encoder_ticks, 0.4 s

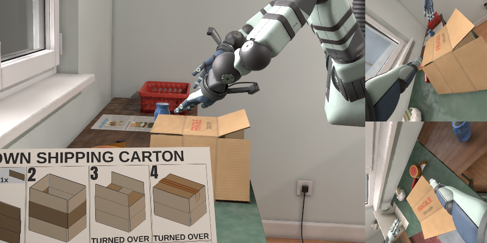R joints 150 26 1 111 -39 -21 91, 520 -83 1071, 12 99 5, 38 0 -93, 25, tips 47 87 63, 22 121 81, 3 129 86, -15 121 81. L joints 155 25 -39 107 -50 -29 -64, 456 360 972, 8 -10 -99, -67 73 -13, 24, tips 47 -87 62, 22 -121 81, 4 -128 86, -14 -120 85. Torso joints 672. Base. Camera 249 1659 1274, 19 -96 -22, -98 -20 4
3754,2346,2058,3307,1605,1806,3082,25,47,87,63,22,121,81,3,129,86,-15,121,81,3812,2333,1601,3263,1474,1720,1319,24,47,-87,62,22,-121,81,4,-128,86,-14,-120,85,672,0,0,2048

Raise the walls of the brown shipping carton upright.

3743,2343,2064,3291,1606,1800,3088,25,47,87,62,22,122,80,3,129,86,-15,121,82,3802,2335,1611,3251,1476,1719,1327,24,47,-88,63,22,-120,81,4,-128,86,-14,-122,81,672,21,13,2025
